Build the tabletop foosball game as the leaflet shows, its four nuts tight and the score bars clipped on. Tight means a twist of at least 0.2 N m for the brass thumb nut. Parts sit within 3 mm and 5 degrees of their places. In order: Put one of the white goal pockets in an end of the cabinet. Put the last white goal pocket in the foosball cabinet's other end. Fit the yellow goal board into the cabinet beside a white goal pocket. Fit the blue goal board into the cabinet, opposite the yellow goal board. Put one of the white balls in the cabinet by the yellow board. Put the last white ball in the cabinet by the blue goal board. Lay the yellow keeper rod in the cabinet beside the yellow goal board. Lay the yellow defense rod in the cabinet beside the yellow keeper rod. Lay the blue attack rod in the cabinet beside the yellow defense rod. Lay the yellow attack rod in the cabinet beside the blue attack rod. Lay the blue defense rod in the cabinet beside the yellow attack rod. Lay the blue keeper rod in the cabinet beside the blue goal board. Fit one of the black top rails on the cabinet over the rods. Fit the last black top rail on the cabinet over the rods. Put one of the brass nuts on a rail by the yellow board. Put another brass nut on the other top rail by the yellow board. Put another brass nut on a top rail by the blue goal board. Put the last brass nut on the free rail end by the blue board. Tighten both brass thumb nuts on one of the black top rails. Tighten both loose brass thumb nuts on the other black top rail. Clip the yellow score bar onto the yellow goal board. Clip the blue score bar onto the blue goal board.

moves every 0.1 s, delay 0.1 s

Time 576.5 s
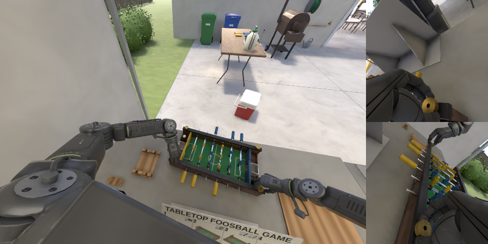C548 R591663287500600501422499563017t510522604i520552605m505551605r492534549l482534544e624566224 L485663326500600500469500595018t513477604i520446605m505446605r492466548l482465543e421592314

L499499499500500500500t500487497i499505499m500508497r500499499
Lt501486496i499506498m500509496r500499500
hold
R499499499500500500500
hold
Rt507514496r500501499l500501499
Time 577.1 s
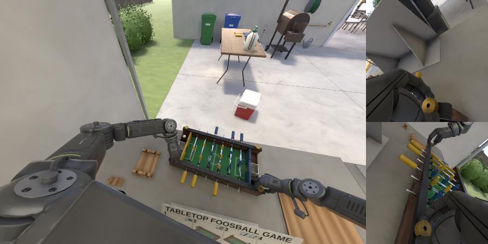C548 R591663288500600501423499563017t510522604i520552606m505551605r492534548l482535543e625566224 L486663326500600500469500595018t513477604i520445605m505446605r492464547l481464543e422592314

hold
R499499499500500500500
hold
hold
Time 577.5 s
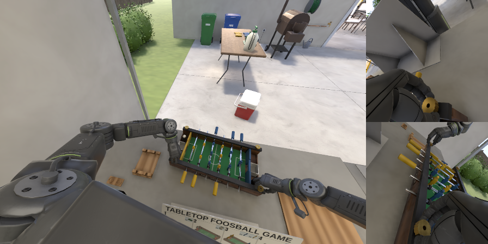C548 R591663288500600501423499564017t512522604i520552606m505551605r492535547l482536543e625566224 L486663326500600500469500595018t513477604i520446605m505446605r492464547l481464543e422592314

hold
hold
R498499497500497499500t502507499i499495499m500497499 L498498499500498500500t500493498i499503499m500505498
R497498496500493499500t499500500i500499500m500500501 L498498499500495500500t499500500i500501500m500501500e497495502
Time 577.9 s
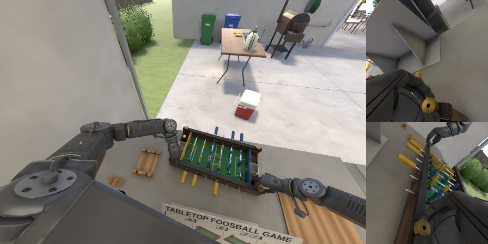C548 R591663288499600501423499564017t513522604i520552606m505550605r492535547l482536543e625566224 L486663326500600500469500595018t513477604i520446605m505446605r492464547l481464543e422592314

R497498496500486499500t500499500i500501500m500501500 L498497499500488500500t500501500i500499500m500499500e491489502
R497497496500479500500t500498500i500501500m500501500 L498497499500479500500t500501500i500498500m500499500
R498497497500469500500t501498500i500502500m500502499 L498498500500463500500t501502500i500497500m500498500e475489492
R499497498500461500500t501497500i500502500m500502499 L499498499500448500500t501502500i500497500m500498499
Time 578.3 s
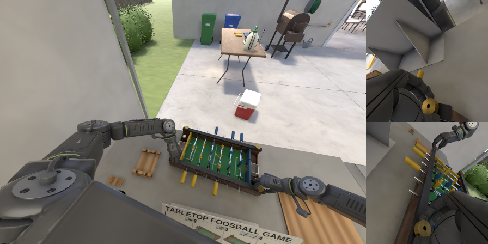C548 R591662287500600501416500554021t512520605i520554606m505553606r492535547l482536543e624567225 L485662326499600500459500591022t512479604i520444605m505444606r492464547l481464543e420590314

R499498499500456500500t500493500i500510499m500510499r500500502l500499503 L499499500501437499500t501508500i500492500m500490499r500500501l501502502
R499498500500454500500m501512499r500499503e491507535 L499499500501433499500t500506500i500494500m500492500r500502505l500501502
R500499500500453500500t500497500m501509500r500499506l500499503 L499499500501431499500i500495500r500501504l500501503
R500499500500453500500m500503501l501498504 L500499498500431499500l500501502e469496473
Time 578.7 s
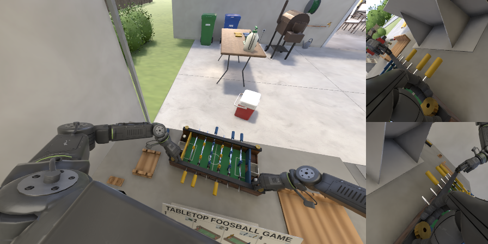C548 R591662287500600501401499512035t512514605i520562606m505562605r492535549l481535545e623570232 L485662326498600500413498550035t513484605i520437605m505437605r492465549l482466544e408587309

R500500500500453499500l500499503 L501498497500431498500r500500502l501502503e474513464
R500499500500453499500m500499500r500500502 L502497497501432497500l501501503
R500500499500453499500r500500502l500500501 L502497499502431497500r500500502l501501502
R499500499500452499500l501499502e484500534 L502496501503430498500r500500502
